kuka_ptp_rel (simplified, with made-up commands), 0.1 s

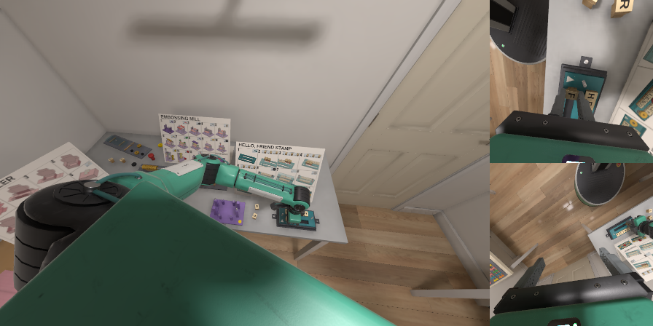R joints 48 77 -25 126 -82 115 -134, 407 -412 494, 0 0 -100, 0 100 0, 110. L joints 48 15 -88 88 50 -79 7, 461 -16 46, -2 -1 -100, 93 36 -3, 23. Torso joints 838. Base. Head 29 52. Camera 121 34 822, 54 30 -78, 48 -88 0

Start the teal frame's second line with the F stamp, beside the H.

L: PTP_REL {A1 -0.11, A2 -0.02, A3 -0.06, A4 -0.10, A5 -0.10, A6 0.12, A7 0.00}
L: GRIP(0.0)
